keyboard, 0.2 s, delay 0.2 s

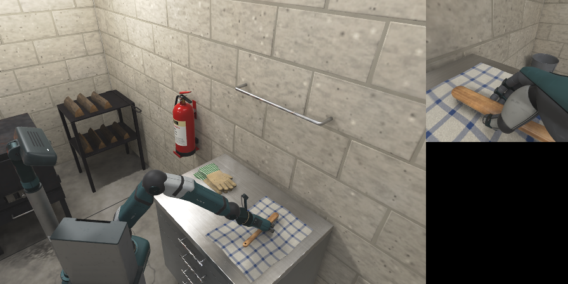R 252 1056 904, 35 77 53, 82 1 -57, 24, tips 14 25 124, 21 66 125, 4 63 125. Camera 1091, 0 54 84, 100 0 0

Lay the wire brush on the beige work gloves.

> a1 r10 w1 x15
